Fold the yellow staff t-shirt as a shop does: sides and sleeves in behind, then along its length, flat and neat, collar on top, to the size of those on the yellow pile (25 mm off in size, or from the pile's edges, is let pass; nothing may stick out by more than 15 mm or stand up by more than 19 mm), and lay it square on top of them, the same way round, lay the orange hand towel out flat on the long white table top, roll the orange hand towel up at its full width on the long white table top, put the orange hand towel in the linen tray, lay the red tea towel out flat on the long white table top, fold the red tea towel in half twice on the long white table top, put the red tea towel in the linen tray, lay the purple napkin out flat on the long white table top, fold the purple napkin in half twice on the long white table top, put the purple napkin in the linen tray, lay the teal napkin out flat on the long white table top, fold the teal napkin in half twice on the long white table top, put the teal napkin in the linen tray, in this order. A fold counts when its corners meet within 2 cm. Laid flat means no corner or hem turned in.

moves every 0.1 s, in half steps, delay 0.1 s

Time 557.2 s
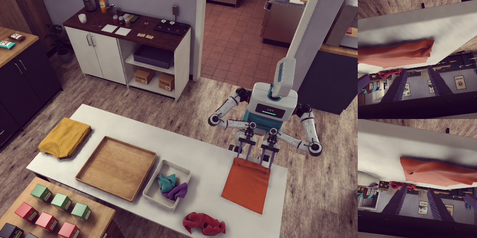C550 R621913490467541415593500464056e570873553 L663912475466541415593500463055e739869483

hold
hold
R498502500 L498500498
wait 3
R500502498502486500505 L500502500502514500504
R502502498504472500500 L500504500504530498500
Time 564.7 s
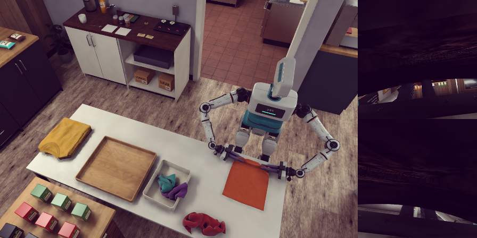C550 R628927494590526465537500593015e553868580 L659926480410526536463500407015e775873493

hold
R498492498506502498500 L500492498506500498500
R498480496510502496500 L500480498512498498500
R498472496512502494500 L500472498512496498500
R500470498512504492500 L500470498514496498500
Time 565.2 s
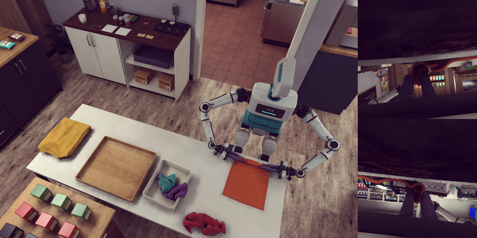C550 R627923494590525465538493592014e553866580 L659923480410525536464506407015e776871493

R498474498520506490500e498480498 L498474496522496494500
R496478494526506488500 L498480494528494492500
R498480492528506486500 L498482494530492492500
R498482494530508486500 L498482494530492492500
R498480494530508486500 L498480496530492490500
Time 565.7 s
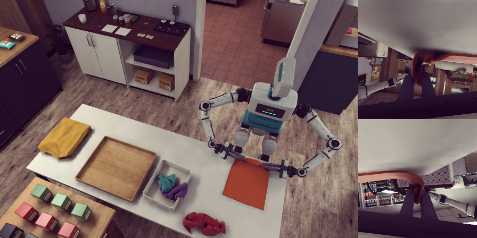C550 R627917492591523465541468585014e553862579 L659917478410522536471532410015e775868492

R498480494530508486500 L498480496532492489500
R498482494530508486500 L498482494532492491500
R498482494530508488500 L500484494530492492500
R498488494532506487500e502482490 L500488496532494489500
R498494496532508485500e504486488 L498494496532494487500e492482492
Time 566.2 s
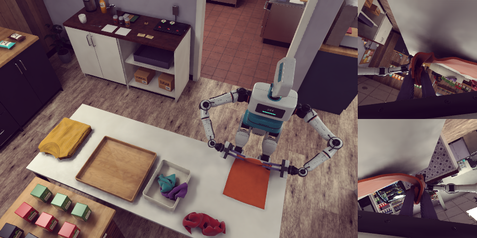C550 R626913491591521465541440569014e553859578 L658913477409520536482560422015e775865492

R496498496532508487500 L498496494532492487500
R498498498534508487500 L498496496532492487500
R498498496534508487500 L500498496534492487500
R498498496534508487500 L500498496534492487500
R498498496534508487500 L500498496532492485500
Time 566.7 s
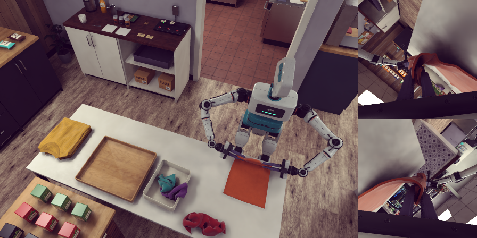C550 R626912490591521465536417543015e553856576 L658912476409520536496582444015e773862490

R498500496532508487500 L500500496532494485500
R498500496532508487500e500504500 L500500496534494487500
R496500496534508487500 L500500496534492487500e494490496
R496500498534508487500 L498500496532492487500e492486496
R498500498532508487500e502500500 L498500496532492487500e494488496
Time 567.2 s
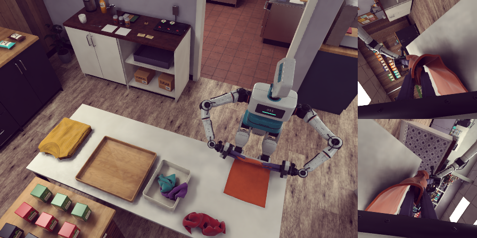C550 R625912489591521464527405513015e554855575 L658912475409520536510595472014e771859489

R498502498534508487500e500512502 L500502496534492487500e494492496
R498502496534508485504 L500500496534492487500
R498498496534508487500 L500496496532492487500
R498500498534508487500 L502500496532492485500
R496500496532508487500e500504500 L500500496534494487500
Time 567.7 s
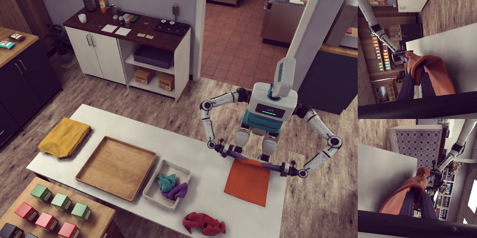C550 R625912488591520464514403481015e554855574 L658912475409521536524597504014e769857488

R496500496532508487500 L500500496534494487500
R496500496534508487500 L500500496532492487500
R498498496534508487500 L500500496532492487500
R498500496534508487500e500506502 L500500496534492487500
R498502498534508487500e500506502 L500500496534492487500e498498498
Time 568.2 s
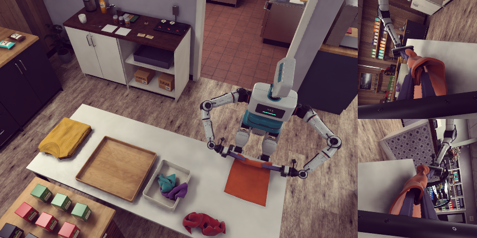C550 R625912487591520464500413451015e554856573 L657912474409520536533587536014e767856487

R496500498534508487500 L500500496532492485500e500498500
R498500496532508487500e502498496 L500500496532492485500e500502500
R498500496532508487500e500506500 L500500496532492487500e500504500
R498502498534508487500e500504500 L500500496534492487500
R498500498534508487500 L500500496534492487500
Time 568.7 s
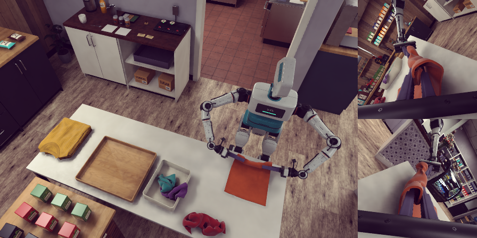C550 R624912486591520464486433427015e555856573 L657912474409520536540567563014e767856487

R498500496534506487500 L500500496532492487500e500502500
R498500496534506487500e500504500 L500500496532492487500e502506502
R498500496534508487500e500502500 L500498496534492487500e500502500
R496500498532508487500e500494500 L500498496534494487500
R498500496532508487500e502498496 L500500496532494487500
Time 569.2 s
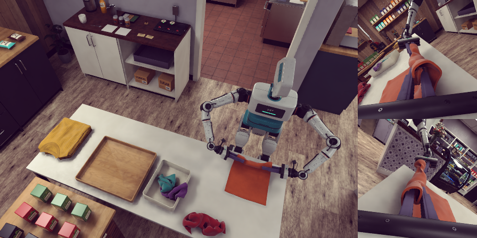C550 R624912485591520464473462412015e555856571 L657912473409520536541539583014e766856487

R498500496534508487500e500504500 L500500496532492487500e500502500
R496498498534508487500 L500500496532492487500
R498500498534508487500 L500502496534492487504
R498500496534506487500e502498498 L498498494534492487500
R496500496532506487500e500504500 L500500496532492485500e500504502
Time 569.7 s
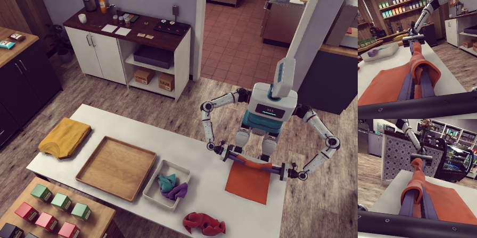C550 R624912484591520464464495407015e555856571 L656912472409520536537506593013e765855486

R498500496532508487500e502502496 L500500496532492485500
R498500496534508487500 L500500496534492487500
R498502498534508487500 L498500496534492487500e500504500
R498502498534508487500 L500504498534494487500e504514502
R498498498534506487500e502500498 L500498496532494487500
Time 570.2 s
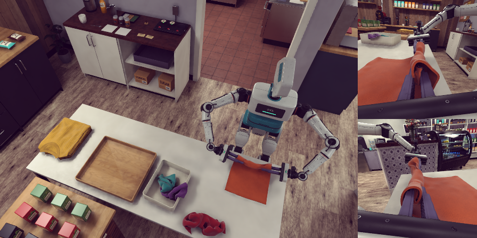C550 R623912483591520463458529414015e556856570 L656912471409521536529472591012e764857486

R498496496532506487500 L500496496532492487500e496492498
R498502498532508487500 L498502498534492487500e500506500
R498500496534508487500 L500502496534492487500e504510502
R498496496534506487500e504496494 L500496494532492487500
R500500498534506487500 L500500496532492487500
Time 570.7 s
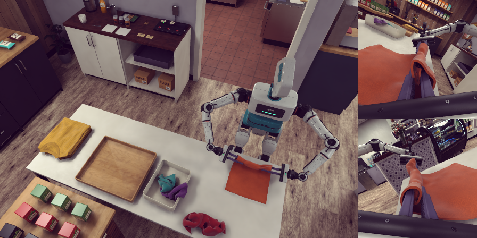C550 R623911482591521464459558430015e556856569 L656911470409521535518442580012e763856486

R498504496534508487500 L498502496534492487500e496504498
R498502496532508487500 L498500496534492485500e502510500
R498500496532508487500e500504500 L500500496532494487500
R498498498534508487500e500504498 L500498496532494487500
R498500498534508487500 L498500496534492487500
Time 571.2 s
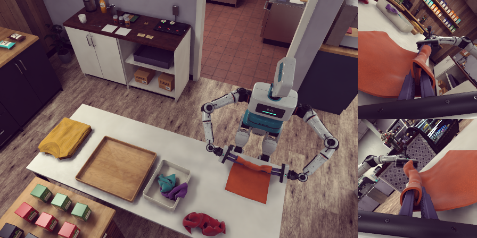C550 R623912481591521464463582456015e557857568 L655911469409521536504419558012e762856485

R498500496532508487500 L498498496534492487500e500504500
R500500496530506488500e502508498 L500502498532492487500
R500498498520504492500e500506502 L500500498520496492500e500500500
Le500502500
hold
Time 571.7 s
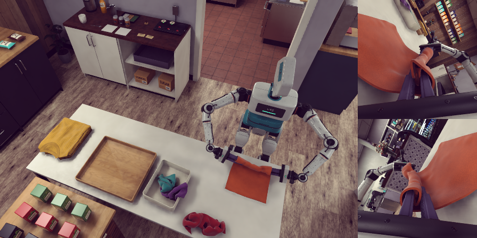C550 R622912481591521463469592476015e557857568 L655911468409521536494408539012e762857485

hold
hold
hold
hold
R500502502512502496500 L502502502510496496500
R502504504522504494500 L502504504520494490500
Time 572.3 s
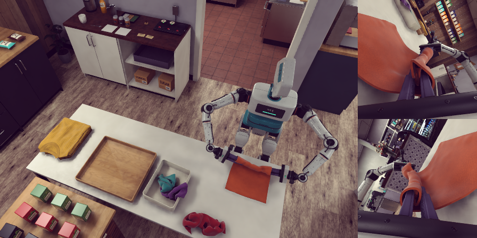C550 R622912481591521464469592476015e557857568 L654911468409521536494408539012e762856485

R502504504526506494500 L502504504524494488500
R502506504528506494500e500492500 L502504504524494488500e504502502
R500506504526506494500e502486496 L502504504524494488500e506502502
R502506504526506494500 L502506504524494486500
R504510508524506500500 L502512506518494484500
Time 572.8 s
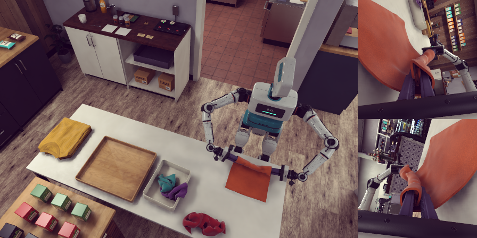C550 R623913482590524464475597501015e557854567 L655912469410524535481403517012e763855485

R504516512520506506500 L504516510510494482500
R502516512518504510500 L506516512508494480500
R502518512520504510500 L506516510508496480500
R504520512520504510500 L506518510508496480500
R504518512518504510500 L504520512508496480500
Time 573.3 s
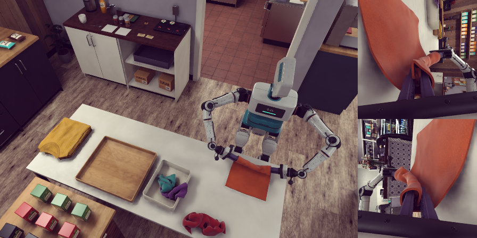C550 R624917485587536465470593521015e557848568 L656916472413536534464407506012e763849486

R504518510514504512500 L504518510504496482500
R502518508510502512500 L502518508500498484500
R502518508508502512500 L502520508498498486500
R502518508508502512500 L504518508498498486500
R502518508508500512500 L504518506496500486500
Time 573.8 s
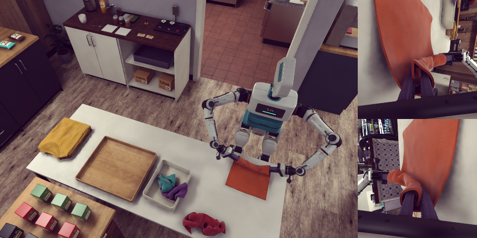C550 R625922487581548467461587532015e558843567 L656921474418548532450413503012e760843485

R502516506506500512500 L502516506496500486500
R500512504504500508500 L502510504
L502504500500500496500
hold
hold
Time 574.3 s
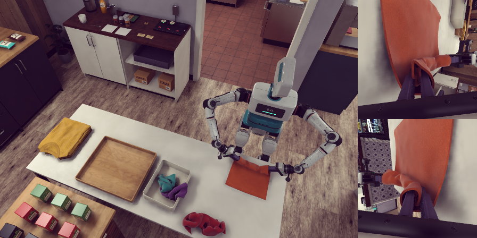C550 R625925488578555469456583535015e560841565 L657924475422555531444417504012e758841485

hold
R500500502502500500490 L500500502500500500515
hold
R500498500500500500514 L502500500500500500507
R500498500500500500505
hold
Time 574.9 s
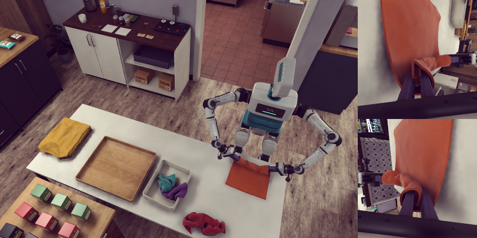C550 R625925488578554469456583535014e560841565 L657924475422554531444417504018e759841485

hold
hold
R500500500500500502497
hold
hold
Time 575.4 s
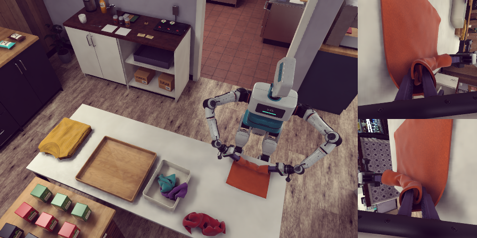C550 R625925488578555469456582536018e560840565 L657924475422555531444417504019e759841485

R498500500
R490496502 L508496496
R480494506 L518494494
R478494508500500498504 L524494492
R478494508 L524494490
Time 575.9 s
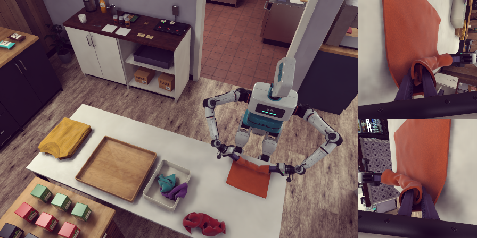C550 R623924489578555469456582536018e559840567 L660923475422555531444417504019e761840486

R476494510500500500500 L524494490
R474492510 L524494490
R478494510500500500497 L524494490
R478494508 L524494492
R474494508 L526494490
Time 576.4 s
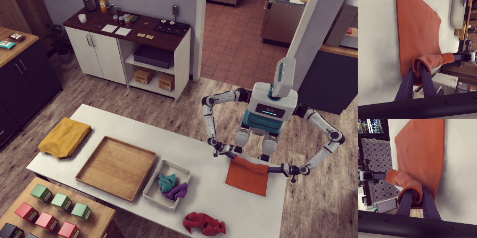C550 R617923492578554469456583536022e557839571 L666921472422554531444417504019e765839488

R472492510 L528492490
R472492510 L526492490
R472494512 L526494490
R472494510 L528494490
R472494510 L528494490
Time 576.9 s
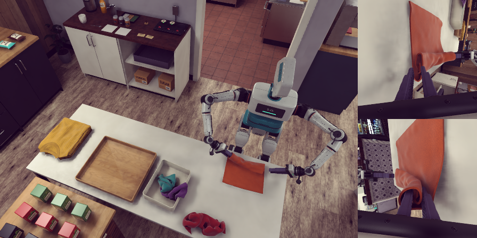C550 R609921495578555469456583536020e555838575 L673919469422555531444417504019e769838490

R472492510e492504520 L528494490e524506510
R472492510498498502500e488512524 L528492490498500500500e526510512
R474488510490494504500e488516528 L526488490492506504500e526510512
R474482510482488504500e487518532 L526482490484512508500e528514514
R474480510478486504500e489520530 L526480490480514510500e532518513
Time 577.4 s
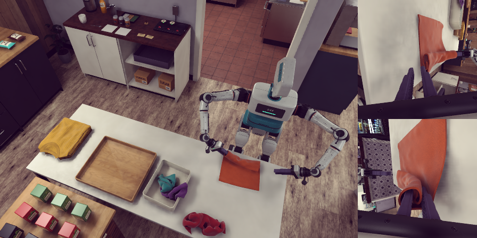C550 R601918498578555469454583530020e552841582 L681917466422554531446416510019e776841493

R476482510480486506500e490518526 L524480492480514510500e528518514
R484488506488492504500 L514488494e516512508
L504496498496502500500
L500500500
hold
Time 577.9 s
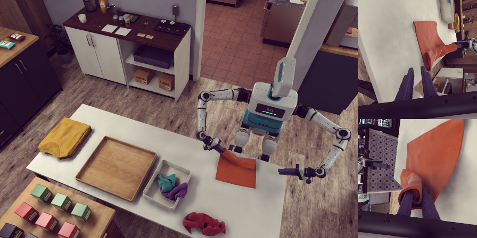C550 R597915499578553468449584516020e551843586 L685913464421554530452416524019e780843495

hold
R502506500 L496500502494504504505
R502510500502500500500e498514500 L494498504488510506503
R500510500504502500500e498512500 L492498504486510506500
R500510500 L492498502484510506504
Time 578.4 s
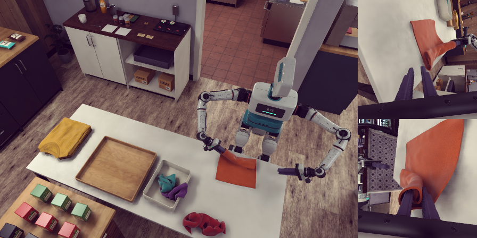C550 R597916499578554469449584518020e551845586 L684913465421553531456416532019e780844494

R502512500502502500500 L494498502484510506500
R502512500502502498500 L494498502484510506506
R500512498504502498500 L492498504486510506500
R500512498 L492498506486510506500
R502510500502502500500 L494500504484510506500
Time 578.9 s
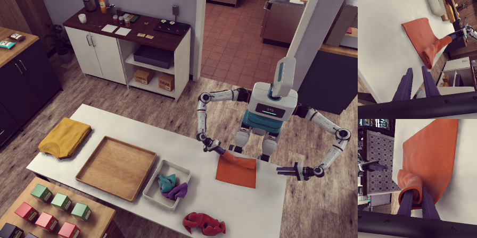C550 R597920499578554469450584521020e551846585 L682913466421553531465420548025e780845494

R502510500502502500500 L494498504484510506503
R502512500504502500500 L494498504486510504500
R502512498504502500500 L492498502486510504500
R500512498 L492498502484510506500
R500512500502502500500 L492498504484510506503
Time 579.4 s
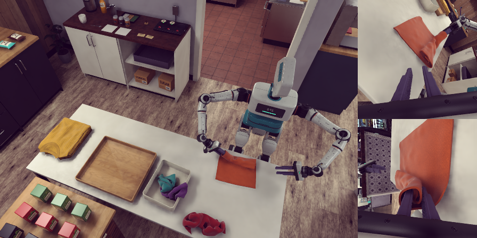C550 R598923499578554469451584524020e551847583 L680912467421553531475426562028e780845494

R500510500504502500500 L494498504486510506500
R500510500504502500500 L494498504486510506500
L494500502490506504500
L496500502494504502500
R502500500 L498500502494504502500
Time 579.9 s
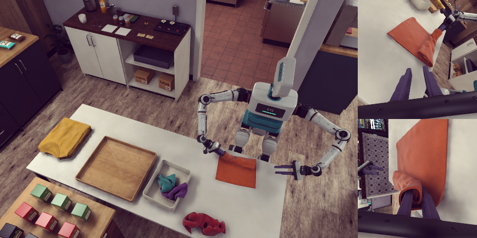C550 R598925499578555469451583526020e551848583 L679912468421553531483432572031e780846494

L498500500494504502504
R500500500 L498500500496502502500
L498498502496502502500
L498498502496504502500
L498498500494504502500
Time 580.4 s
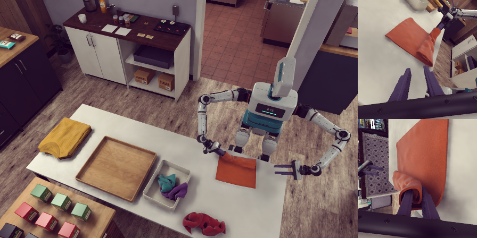C550 R598925499578555469451583526020e551848583 L678912469421553531486436575035e780847494

L498500500494502502500
L498500502496502502500
L498500502496504502500
L498500500494504502503
L498502500494504502500
